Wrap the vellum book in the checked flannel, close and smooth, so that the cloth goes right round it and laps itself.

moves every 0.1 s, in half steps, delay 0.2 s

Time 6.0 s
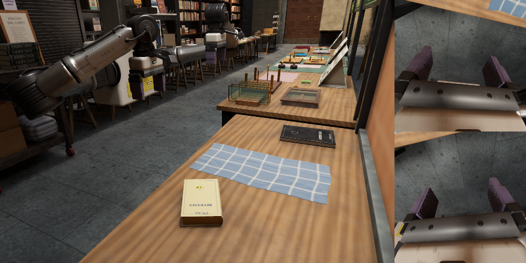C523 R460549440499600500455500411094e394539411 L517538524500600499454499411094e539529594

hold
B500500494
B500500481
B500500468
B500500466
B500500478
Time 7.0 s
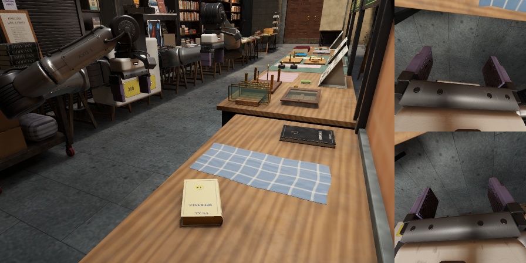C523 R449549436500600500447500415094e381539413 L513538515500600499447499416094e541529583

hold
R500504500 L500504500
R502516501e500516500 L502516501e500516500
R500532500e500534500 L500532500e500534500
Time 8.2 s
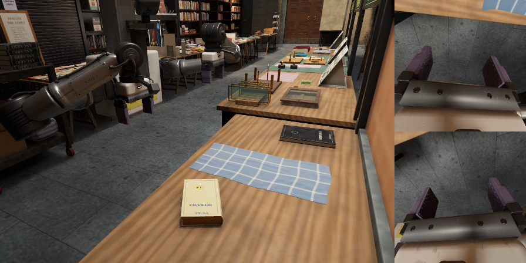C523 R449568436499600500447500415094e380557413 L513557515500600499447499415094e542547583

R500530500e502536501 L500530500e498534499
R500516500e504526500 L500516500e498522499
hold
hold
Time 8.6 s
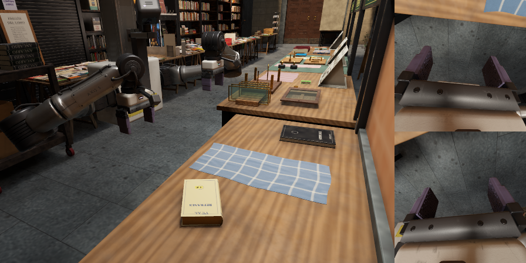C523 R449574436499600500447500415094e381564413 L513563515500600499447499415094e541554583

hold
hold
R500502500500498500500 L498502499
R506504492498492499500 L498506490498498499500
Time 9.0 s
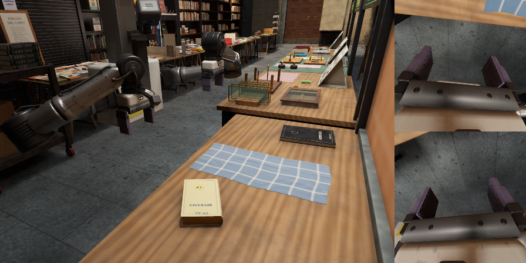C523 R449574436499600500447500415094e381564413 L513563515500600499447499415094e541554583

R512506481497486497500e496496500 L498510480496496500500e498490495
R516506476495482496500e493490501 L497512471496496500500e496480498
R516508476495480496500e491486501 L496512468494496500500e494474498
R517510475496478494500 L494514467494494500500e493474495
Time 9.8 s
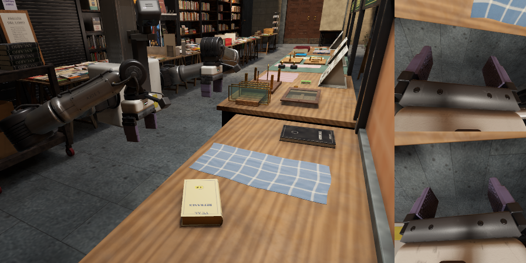C523 R456577426506600495472497404094e380563414 L511568504499600492452493412094e539546580

R524516462492470492500 L493520456491494501500
R525514461492468492500 L493518456491492501500
R527514461492468492500 L493516456489492500500
R530512460492468492500 L493518454489492500500
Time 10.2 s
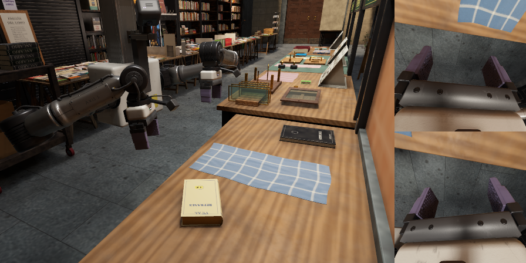C523 R461580418512599492494493400094e380564414 L510572495499599486457487411094e538548575

R528512460492466492500 L492518451492492499500
R530512460492466492500 L493518449491492501500e489504469
R531512461492464492500 L493518449489492500500
R532512459492464492500 L493518449489492500500
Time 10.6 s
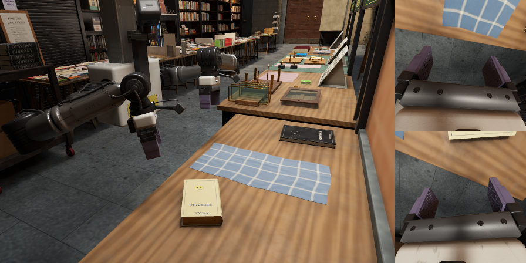C523 R467582409520598491518487402094e382566413 L508576484500598479462481409094e536550568

R530514459493464491500 L491520449489492500500e488524467
R529514458491464490500 L490520446489492500500
R529514458490464492500 L492520447489490500500
R531514457490464492500 L493518445489490500500
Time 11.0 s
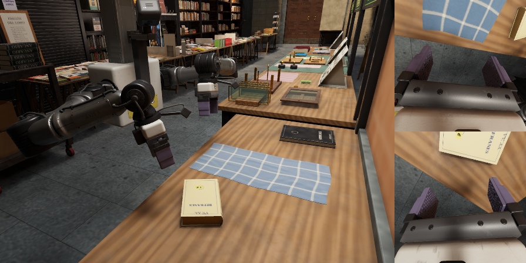C523 R474585400528596492543480412094e384568413 L506580473502596472468474409094e533554561

R533514457493464491500 L493522445489492500500
R532512459493464491500 L492522447489492500500
R530512460492464492500 L493520449489492500500
R528512460490466492500 L493520449489492500500
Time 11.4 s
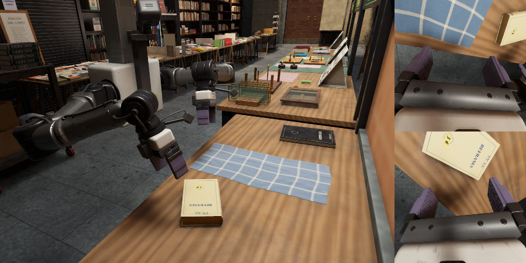C523 R481588391536593496564472428094e389570413 L504584461504593465474467409094e528557553

R528512460490466492500 L495520450489492500500
R527512461492468492500 L493518454489492500500
R529512462492468492500 L494518456491492501500
R528512464492468492500 L494518456491494501500
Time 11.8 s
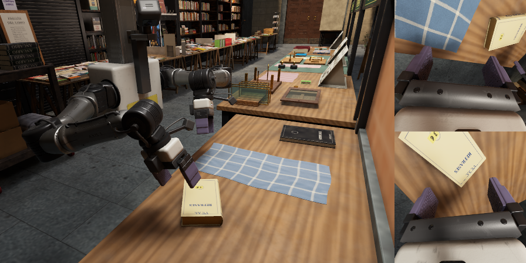C523 R487591382541591500578465448094e395571413 L503588450506591458480460411094e524560547

R525512465494470493500 L496518457491494501500
R522510468494472493500 L495518459491492501500
R521510470494472493500 L495516459491492501500
R522510472494474493500 L497514462492494499500
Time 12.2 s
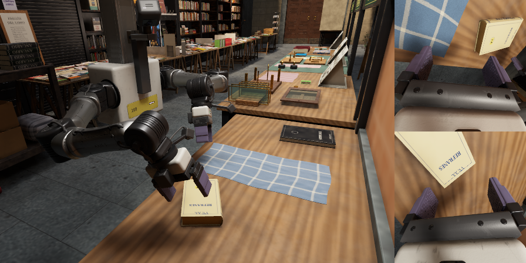C523 R493593375545589506586459469094e404572414 L501592441507588453485454412094e519564541

R522510472493476495500 L495512465492494499500
R519510475493478495500 L496512468494494500500e480500481
R516510476493478495500 L495512470494496500500
R516508476495480496500 L495508472494496500500
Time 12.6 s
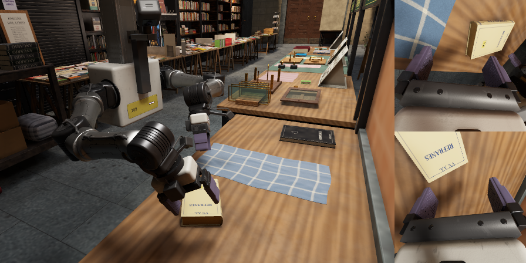C523 R497595369547587511588454487094e414571416 L500595433510585449489450414094e514565536

R513506479497484497500 L495508476496496500500
R509502489497492497500 L497504486
R503502497498498499500
hold
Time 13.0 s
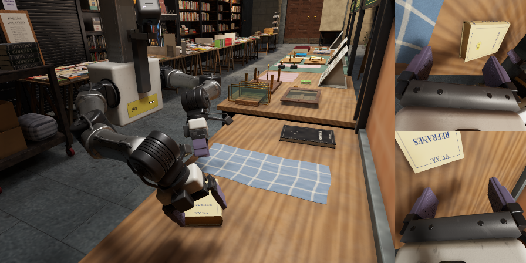C523 R500596365549586514587451499094e424568420 L499597428511584446491447416094e511566533

hold
R499500502500500500460 L500500500498500499460
R499500502500500500460 L498500499498500499460
R497502503500500500460 L497502501500500500460
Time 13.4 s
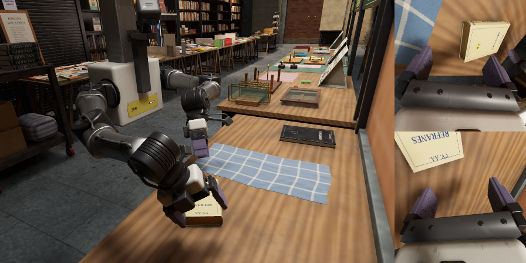C523 R500597365548586514587451499094e424569420 L499597428511583446491447416094e511566533

R496504505500500500460 L497504501
R498504506500500500460 L498506499500500500460
R500506506500500500460 L498506499500500500460
R500506506500500500460 L498506499499500502460
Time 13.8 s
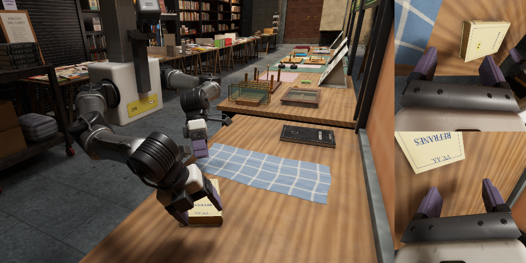C523 R500597366548586514587451499065e421570419 L499598428511583446491447416070e511567533

R498508506500500500460 L498508499499500502460
R497510503500500500460 L498510499500500500460
R498512504500500500462 L499510497500500500460
R500512504 L499512497500500500466
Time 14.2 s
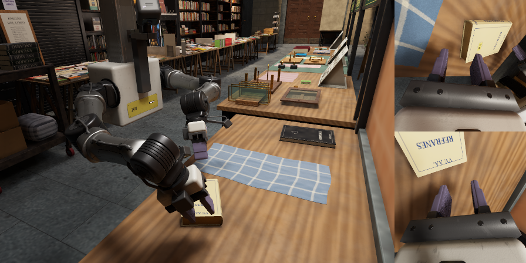C523 R499599367548586514587451499029e419572418 L498599428511583446491446416034e511568533

R498512504 L498512499
R499512502 L498514499
R500514500 L500516500
R500516500 L501518498
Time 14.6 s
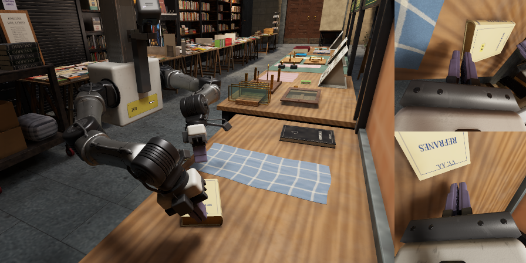C523 R499602368548586514587451499000e418574418 L498602428511583446491446416000e510569533

R500518500 L501518498
R500520500 L499520497
R500522500 L499520497
R500522500 L501522498
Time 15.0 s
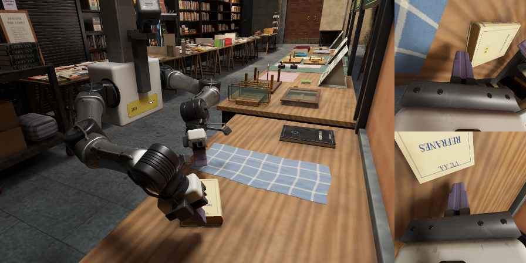C523 R499605368548586514587451499000e417576418 L498606427511583446491446416000e510572532

R500522500 L500522500
R500520500 L500520500
R500520500 L500518500
R500518500 L500518500
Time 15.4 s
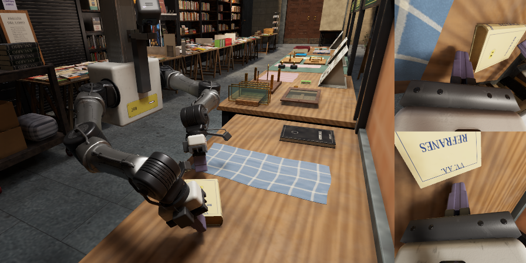C523 R499610368548586514587451499000e417578418 L498611427511583446491446416000e510575532

R500514500 L499516497
R501508503 L501510498
R500502506
R499500508 L502500501
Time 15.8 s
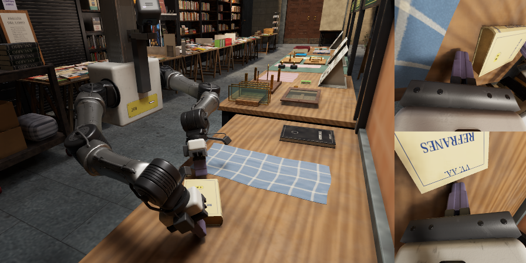C523 R499613368548586514587451499000e417580418 L498614427510583446491446416000e509576532

R500500511
R501502513
R501500513
R501500513
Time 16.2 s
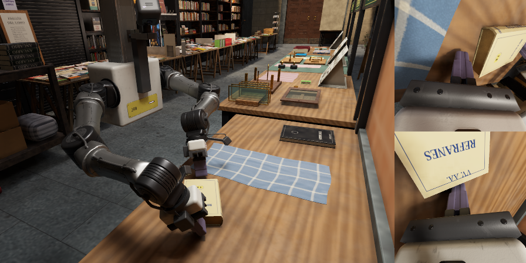C523 R499613370548586514587451499000e414581417 L498614427511583446491446416000e509576532

R500500515e480498496
R500500515 Le502494501
R498498514
R500498515
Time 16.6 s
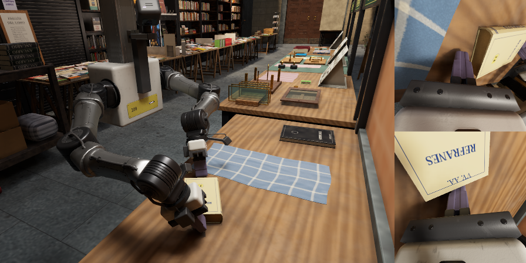C523 R499613373548586514587451499000e411581416 L498614427511583446491446416000e509576532

R500500515
R500502515
R499502513
R500500511
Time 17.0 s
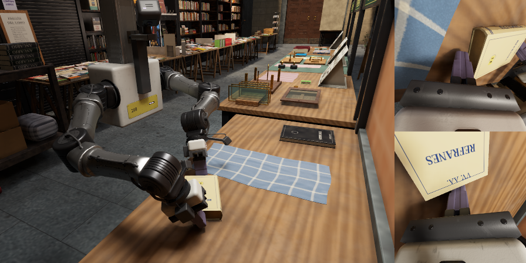C523 R499613376548587514587451499000e409581416 L498614427511583446491446416000e509576532

hold
R498500504
R499500502
hold
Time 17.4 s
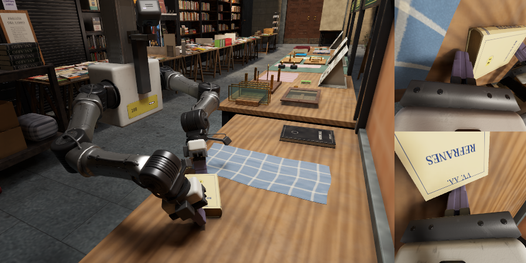C523 R499613378548586514587451499000e408582416 L498614427511583446491446416000e509576532

hold
R501500503 L501500498
R501500507 L500500496
R501500509 L499500493
R499502508 L499500493
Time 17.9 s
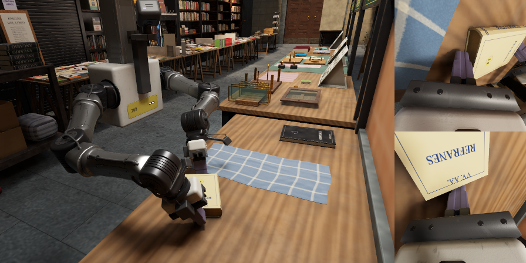C523 R499613378548586514587451499000e408582416 L498614426511583446491446416000e509576532

R499502508 L499500493
R501500509 L499500493
R504500510 L499500493
hold
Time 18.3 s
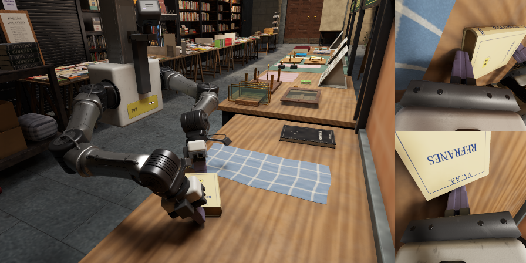C523 R499613379548587513587451499000e406582416 L498614425511584446491447416000e508576531

L499500493
hold
R502502512503498499500
hold
R504500512 L499498493
R504498510 L499496493
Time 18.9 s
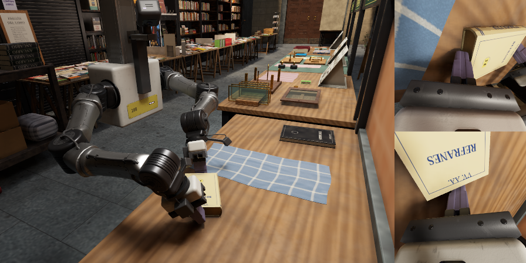C523 R499613379549586513587451499000e406582415 L498614425511584446491447416000e507576531

R504494510 L499492493
R504490510 L499488493
R504486510 L497484492
R504484510 L497482492
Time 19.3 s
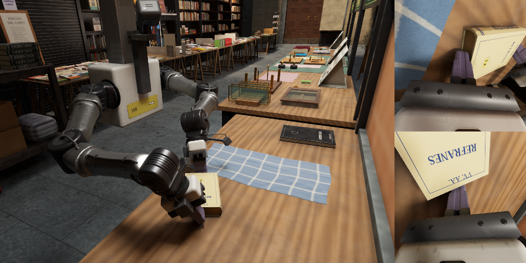C523 R499612379549586513587451499000e406582415 L498613425511584447491447415000e507575530

R504482510 L497480492
R504482510 L499478491
R504480510 L499478491
R504480510 L499480491
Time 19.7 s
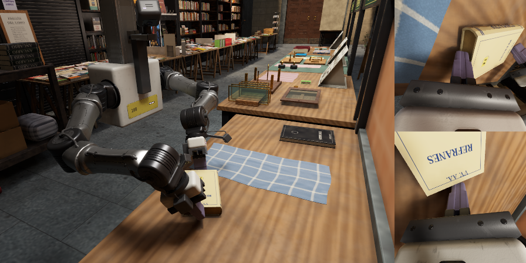C523 R499609379549586512587451498000e406580415 L498610426511584447491447415000e507573530

R504482510 L499482493
R504486510 L499484493
R505488509 L498486490
L498492490
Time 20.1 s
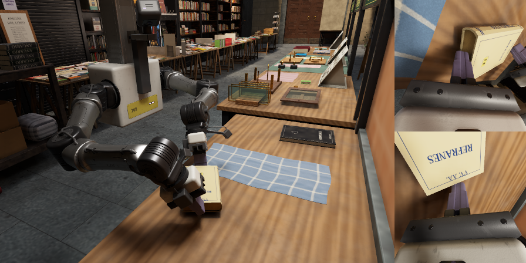C523 R499606379549586513587451499000e406579415 L498606426511584447491447415000e508572531

hold
hold
hold
hold
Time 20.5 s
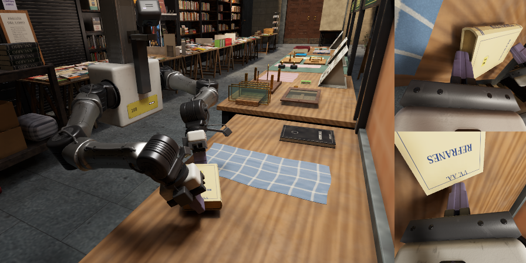C523 R499605379549586513587451499000e407579415 L498605425511584447491447415000e507571530

L500500496
L500502500498500499500
hold
L502500501
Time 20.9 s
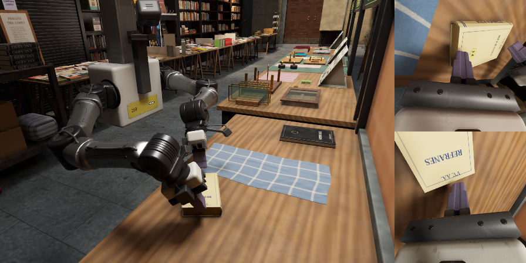C523 R499604380549586514587451499000e407579415 L498605424511583446491446416000e507571530

hold
R500500500
hold
hold
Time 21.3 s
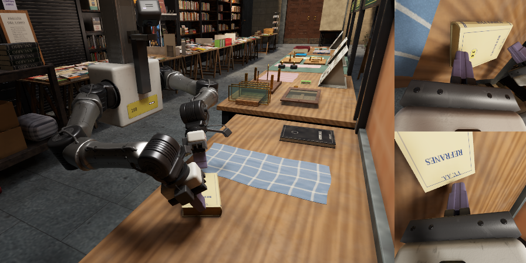C523 R499604380549586514587451499000e407579415 L498605425511583445491446416000e507571530

hold
R500496500501506503514
R500494500504510506509 L499500502
R500492500506512507500
R499492502508514508515
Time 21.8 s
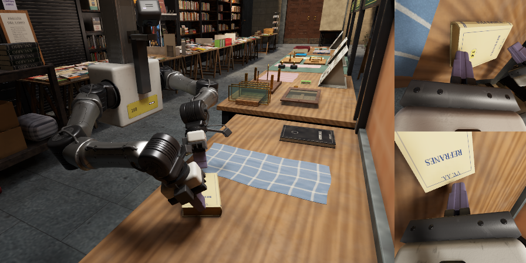C523 R499604380547587514588453495000e407578415 L498605425511583445491446416000e507571530

R498492504508516508500 L502500501
R498492504507516509513 L501500503
R498490504507516509500
R499490502509518510520 L501500503
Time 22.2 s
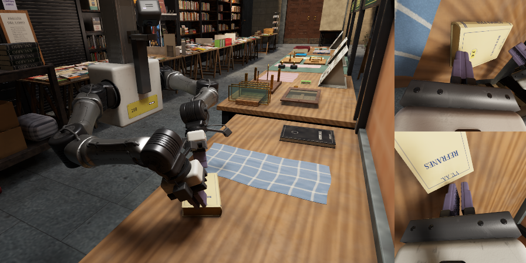C523 R499602381544589513589459483008e409577415 L498605425511583445491446416000e508572531

R499492502509520510500 L501500503
R500494504509520510511 L501502503
R500492504509520510500 L500502504500502500500
R500490504511522511508 L500502504
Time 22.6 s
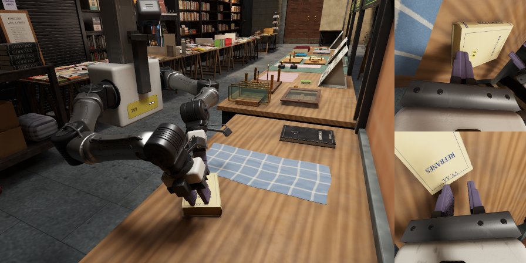C523 R499601381539591513588467467036e411575416 L498605426511583445491446416000e508572531

R500492506511522511500 L501502503
R500494506510522513508 L504502502
R500494506512524514500 L502504501
R500494506512524514509 L502504501
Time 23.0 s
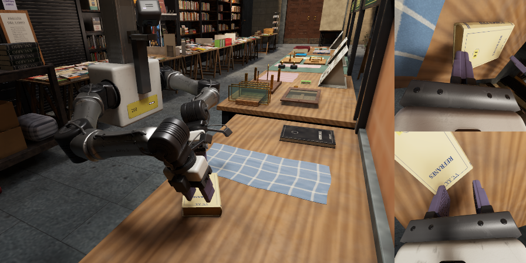C523 R499599382534593514584477451052e413573416 L498606426510583445490446416000e509572532

R500496506512524514500
R500498506512524514507 L501502503
R500500506512526514500e509488504 L501502503
R499500508512526514505
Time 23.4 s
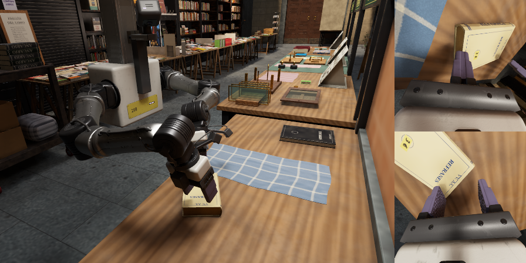C523 R498598383527595517575490434068e417572417 L499606427510583445490446416000e509572532

R499498508512528514500 L500502500502502501500
R501498509514528514504 L500502500
R501502509513530516500 L500504500
R500504511515530517505 L500504500
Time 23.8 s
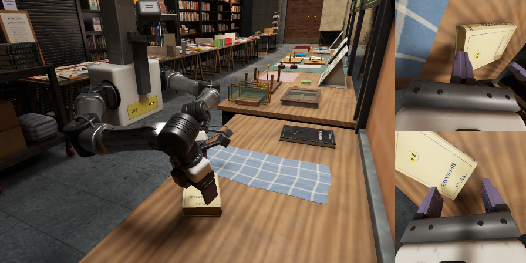C523 R498598385522595521560504420077e419570418 L499607427510583446490447416000e509573532

R499504513514530514500 L500506500
R500502511514530514505
R500504511513528516500 L500504500
R500504511513528516504 L500506500
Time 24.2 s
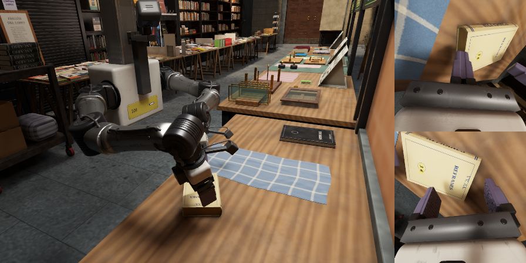C523 R498599387516595527539519410087e422570419 L499608427510583446490447416000e509574532

R500504511514528514500 L502508501
R499506508514528514503 L499508502
R499506508512524514500 L499506502
R500504506511520511500 L500506500
